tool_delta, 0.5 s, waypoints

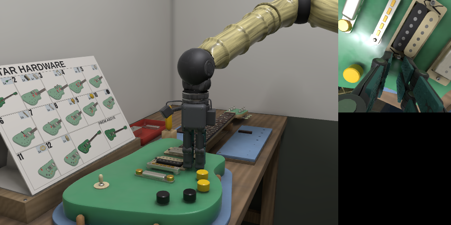R 62 311 766, 0 100 -1, 21 1 98, 20. Base. Camera 379, 0 24 97, 100 0 0

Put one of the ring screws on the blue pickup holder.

R500498502500500513495 B500500500
